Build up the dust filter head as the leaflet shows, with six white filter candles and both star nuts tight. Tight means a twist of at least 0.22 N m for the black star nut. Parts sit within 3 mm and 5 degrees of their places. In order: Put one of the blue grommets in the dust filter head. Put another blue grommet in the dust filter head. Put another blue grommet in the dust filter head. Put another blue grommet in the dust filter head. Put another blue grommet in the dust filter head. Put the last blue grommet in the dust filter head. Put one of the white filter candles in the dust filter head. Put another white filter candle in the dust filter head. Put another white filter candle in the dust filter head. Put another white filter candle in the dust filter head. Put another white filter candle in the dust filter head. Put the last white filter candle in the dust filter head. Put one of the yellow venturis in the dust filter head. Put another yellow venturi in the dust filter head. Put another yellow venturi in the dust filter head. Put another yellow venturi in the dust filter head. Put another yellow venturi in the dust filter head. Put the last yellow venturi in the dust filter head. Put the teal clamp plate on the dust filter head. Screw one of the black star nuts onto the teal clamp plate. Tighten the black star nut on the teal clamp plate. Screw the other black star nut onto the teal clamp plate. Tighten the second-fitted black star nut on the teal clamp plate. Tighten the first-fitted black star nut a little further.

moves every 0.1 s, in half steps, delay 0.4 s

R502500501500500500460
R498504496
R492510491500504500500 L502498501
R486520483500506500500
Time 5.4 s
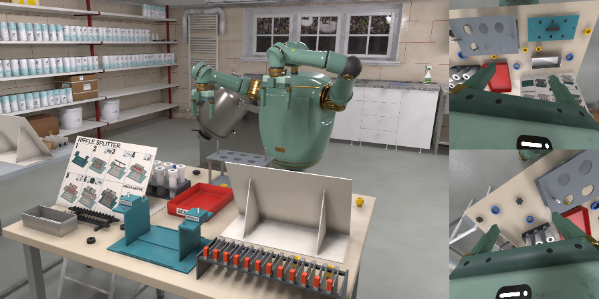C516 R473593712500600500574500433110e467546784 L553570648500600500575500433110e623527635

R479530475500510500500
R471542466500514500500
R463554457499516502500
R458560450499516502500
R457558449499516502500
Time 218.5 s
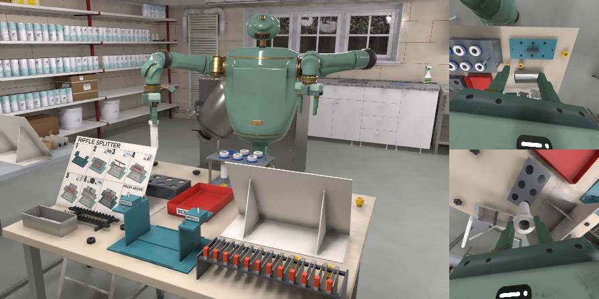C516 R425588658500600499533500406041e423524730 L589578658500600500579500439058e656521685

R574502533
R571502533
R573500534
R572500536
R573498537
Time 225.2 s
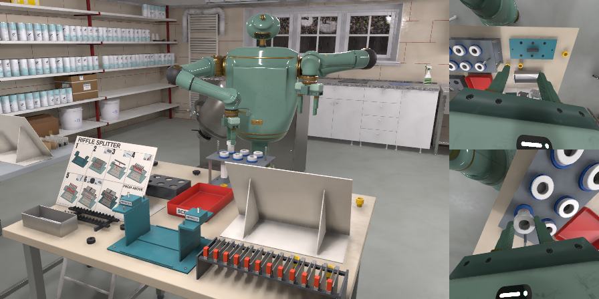C516 R508622695500600500533500406041e441542710 L589578658500600500579500439058e656521685

R499510502
R499510502
R500510500
R502510501
R502510501
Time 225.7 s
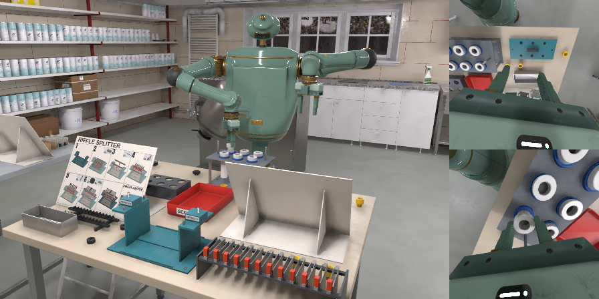C516 R508625696500600500533500406041e441544710 L589578658500600500579500439058e656521685

R500510500
R499510502
R500510500
R500510500
R502512501
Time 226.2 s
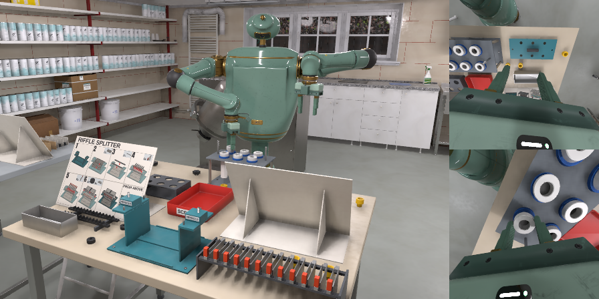C516 R508628696500600500533500406041e442546710 L589578658500600500579500439058e656521685

R500510503
R500500500500500500500
hold
hold
hold
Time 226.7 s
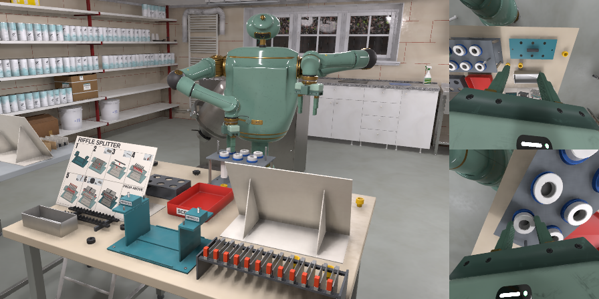C516 R508631695500600500533500406041e442548710 L589578658500600500579500439058e656521685

hold
hold
R499500502500500500514
R500500503503500500513
hold
R500498500500500500500
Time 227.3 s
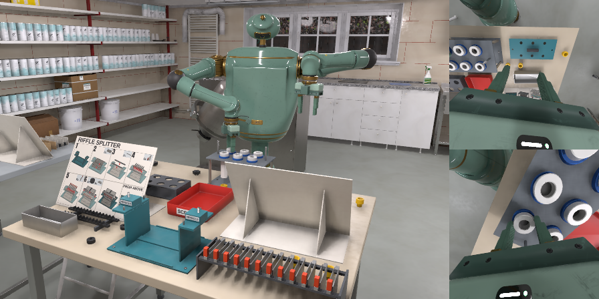C516 R508631695500600499533500406041e442548710 L589578658500600500579500439058e656521685

hold
hold
R500488500
R500476500
R500462500
R499446502
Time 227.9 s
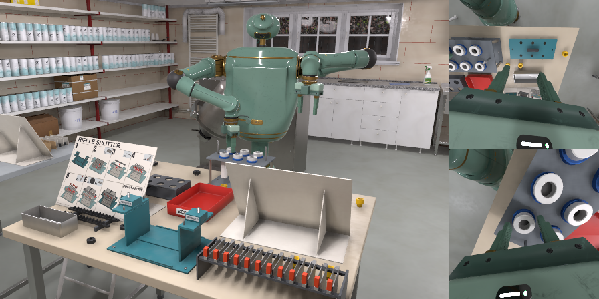C516 R508631695500600500533500406054e442548710 L589578658500600500579500439058e656521685

R497426500
R493414499
R483412496
R472414493
R459420490500488500500e466452534 Le499500502
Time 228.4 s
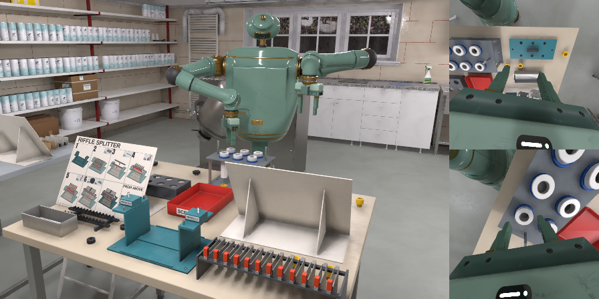C516 R507620695500600500533500406054e441543710 L589578658500600500579500439058e656521685

R451426488500476500500
R439436486502470501500
R427446484502466501500
R420456483502466501500
R414462481500468500500
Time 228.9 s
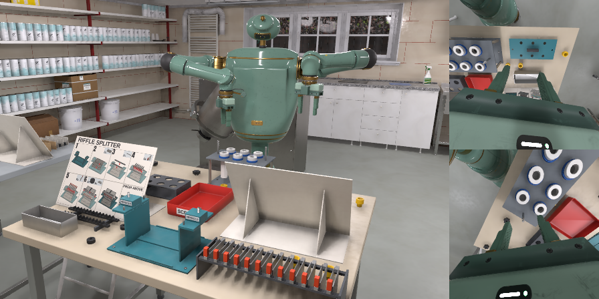C516 R500597693500600500539500408054e434528716 L589579658500600500579500439058e656521685

R416468480500470500500
R423474483502472501500
R437480485500476503500
R451484488499482502500
R464488491500486500500
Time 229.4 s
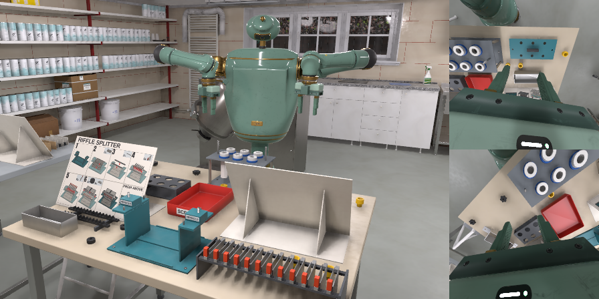C516 R481585689501600500563499422054e423519732 L589578658500600500579500439058e656521685

R475494495502492501500
R488498498500496503500
R497498500
hold
hold
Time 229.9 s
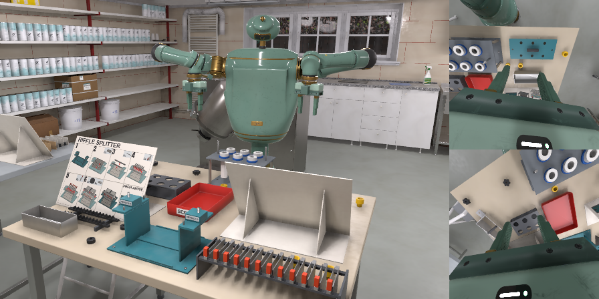C516 R466579685501600500578499437054e419517741 L589578658500600500579500439058e656521685

hold
B500501499
B499503497
B497506495
B496508493
B496510492
B495513490
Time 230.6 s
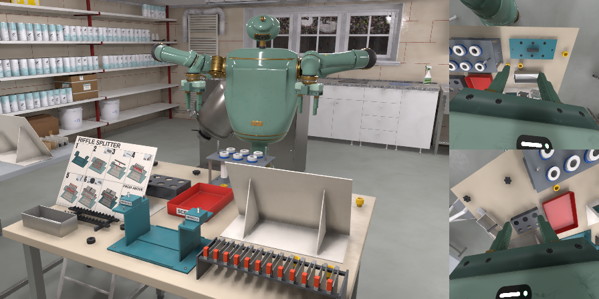C516 R464579685500600500579500438054e419517741 L589578658500600500579500438058e656521685

B494515487
B494517485
B493520484
B492522482
B491524480
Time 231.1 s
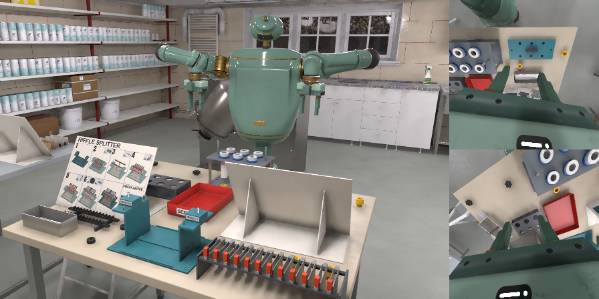C516 R467579688500600500577500436054e424517746 L591578658500600500577500436058e659521683

B490526479
B489528477
B489530475
B488531474
B487533472
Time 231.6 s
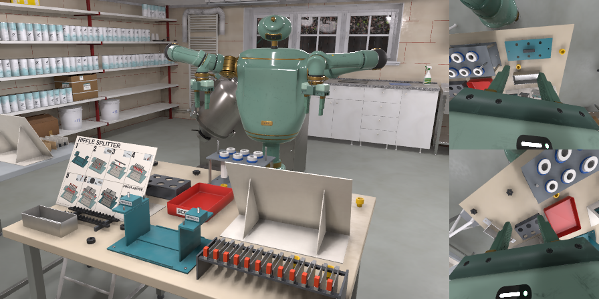C516 R474579695500600500572500431054e435517756 L596578656500600500573500431058e665521677

B487535471
B487537470
B486539469
B485540467
B485541466
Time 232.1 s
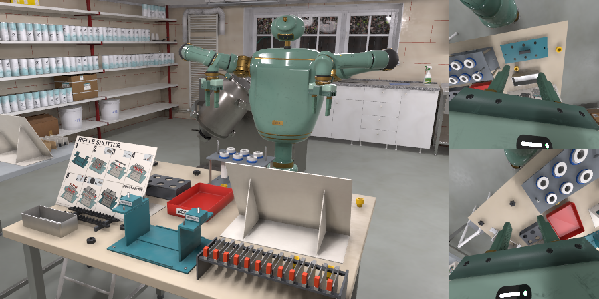C516 R486579705500600500565500424054e453517769 L603578654500600500565500424058e674521668

B485542465
B484543464
B484544463
B484545463
B483546463
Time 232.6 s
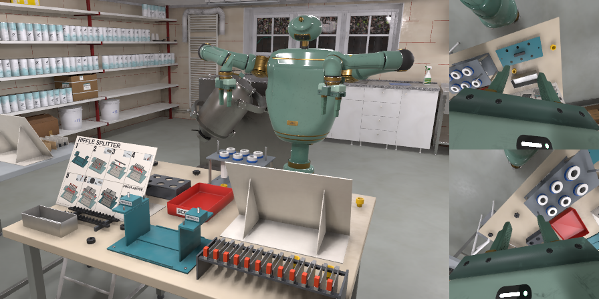C516 R502579715500600500555500417054e477517783 L612578651500600500556500417058e684521655

B483547462
B483547461
B483547461
B483548460
B483548460
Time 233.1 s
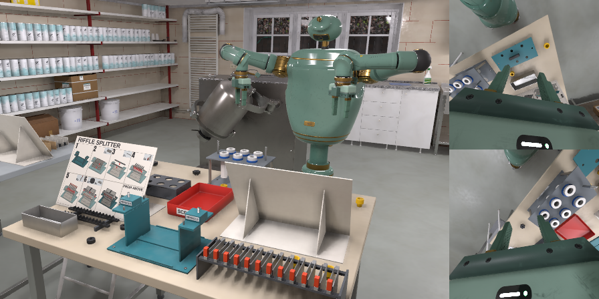C516 R522579725500600500543500410054e507517795 L622578645500600500543500410058e694521640

B483548461
B483547461
B483548461
B483547462
B483546462
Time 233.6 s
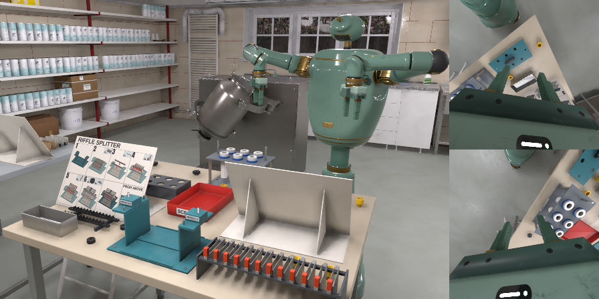C516 R542579731500600500530500405054e540517804 L630578638500600500530500405058e701521621

B483546462
B484546462
B484545463
B484543464
B485542465
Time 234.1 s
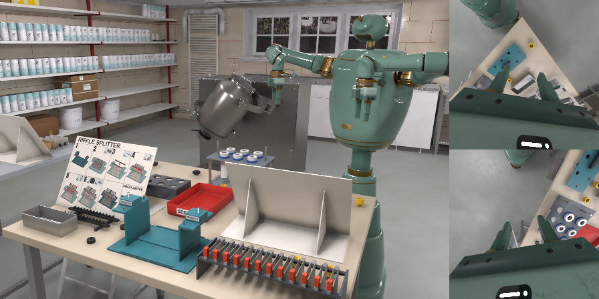C516 R567579735500600500514500401054e574517807 L638578629500600500514500401058e705521602

B485541466
B485540467
B486539469
B486537469
B487535470
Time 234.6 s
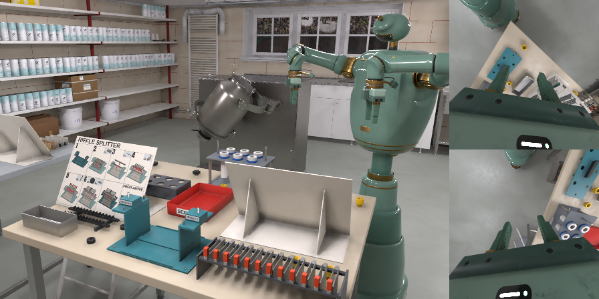C516 R589579735500600500500500400054e605517805 L644578620500600500500500400058e707521584

B488534472
B488532474
B488530475
B489529476
B490527478
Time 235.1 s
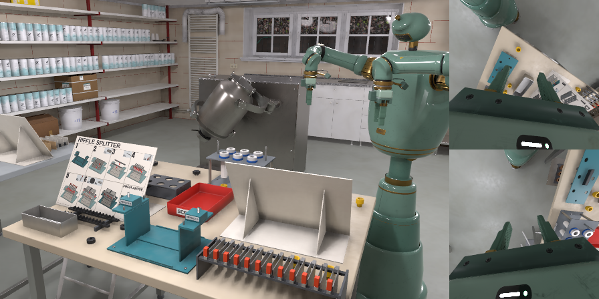C516 R608579732500600500487500401054e633517800 L648578611500600500488500401058e706521568

B491525480
B492522482
B492520483
B493518485
B494516487
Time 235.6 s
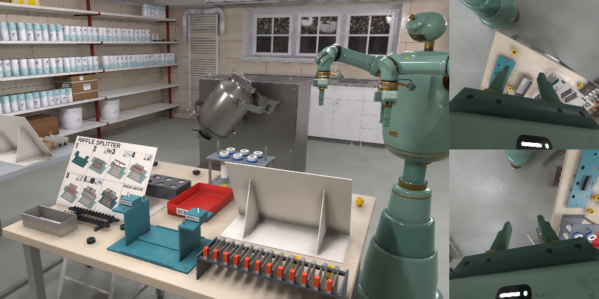C516 R622579729500600500478500402054e653517794 L651578604500600500478500402058e704521555

B495513489
B496511490
B497509493
B497507495
B498504496
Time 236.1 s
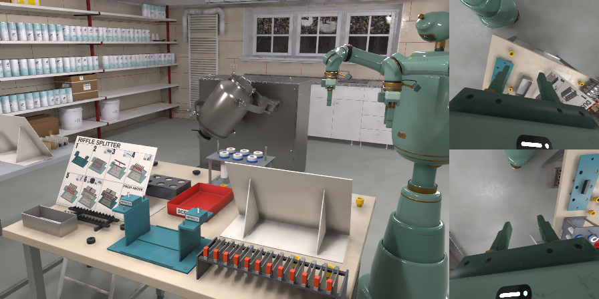C516 R631579725500600500472500404054e666517788 L652578599500600500472500404058e702521548

hold
B500501499
B500503499
B500506497
B500509496
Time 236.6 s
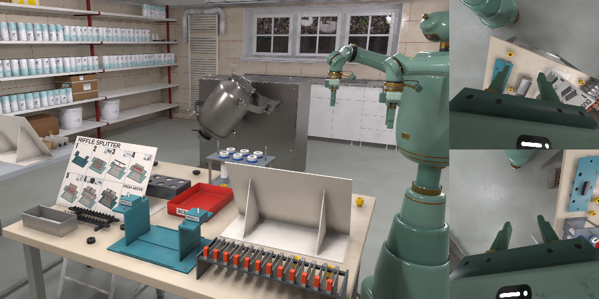C516 R634579724500600500469500405054e672517786 L652578597500600500470500405058e701521544

B500511494
B500513493
B500516491
B500518490
B500521489
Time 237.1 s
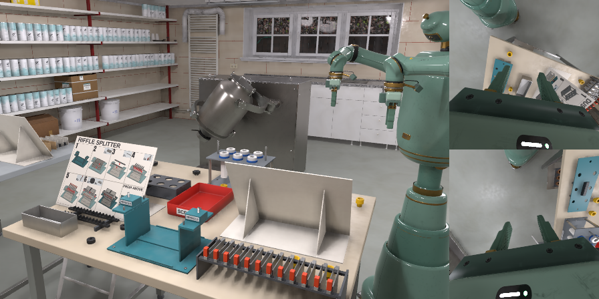C516 R635579723500600500469500405054e673517784 L652578596500600500469500405058e700521542

B500524487
B500525486
B500528485
B500530484
B500532483
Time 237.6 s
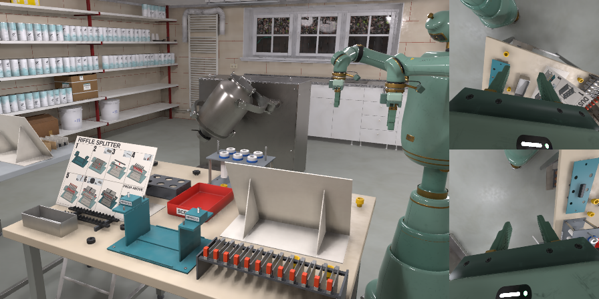C516 R638579717500600500465500406054e678517777 L651578590500600500465500406058e697521534

B500534482
B500536480
B501538479
B501541478
B500542477
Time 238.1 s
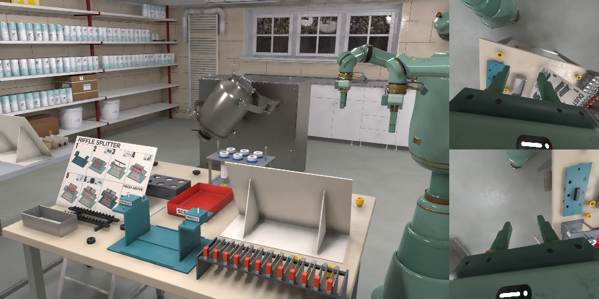C516 R643579707500600500460500409054e686517765 L648578579500600500460500408058e690521521

B500543477
B501546476
B501548474
B500548474
B500550473
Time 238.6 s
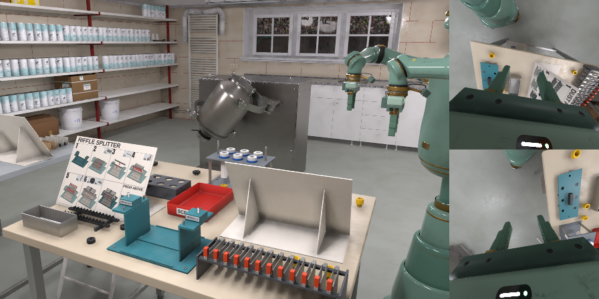C516 R648579693500600500452500412054e696517747 L642578566500600500452500412058e680521504

B501551473
B501552472
B501553471
B501554471
B501555470
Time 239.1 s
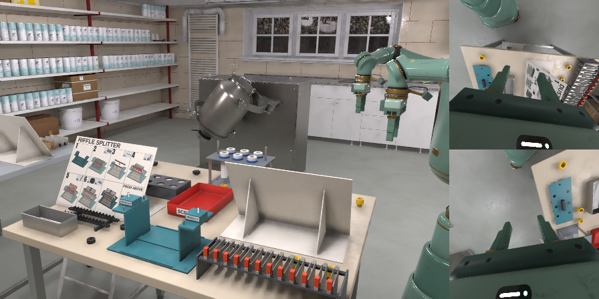C516 R653579676500600500444500417054e706517724 L634578549500600500444500417058e666521484

B501556470
B501557470
B501557469
B501557469
B501558469
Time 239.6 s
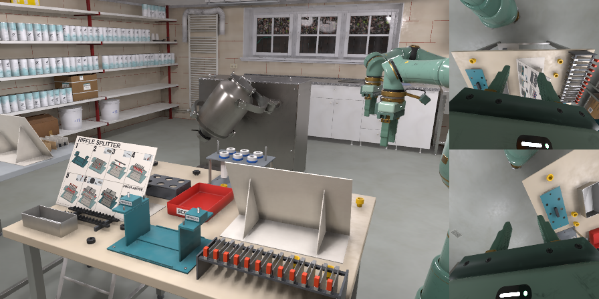C516 R657579655500600500435500424054e715517698 L624578532500600500435500424058e648521464

B501558468
B501558468
B501558469
B501558469
B501558469
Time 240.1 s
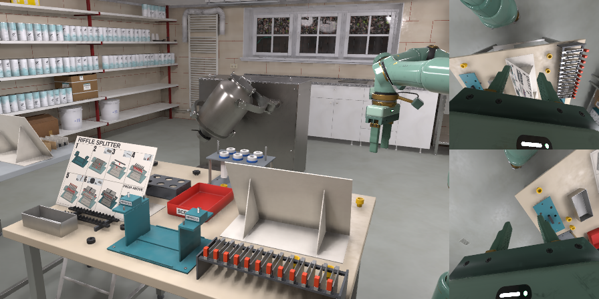C516 R658579634500600500426500433054e720517669 L610578515500600500426500432058e626521444

B501557469
B501557469
B501556470
B501556470
B501555471
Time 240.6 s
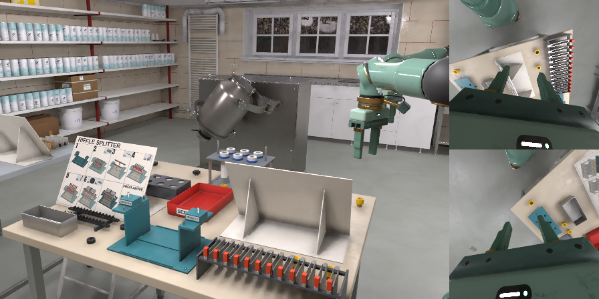C516 R656579611500600500418500442054e723517639 L594578499500600500419500442058e602521427

B501554471
B500552471
B500551472
B501551473
B501550473
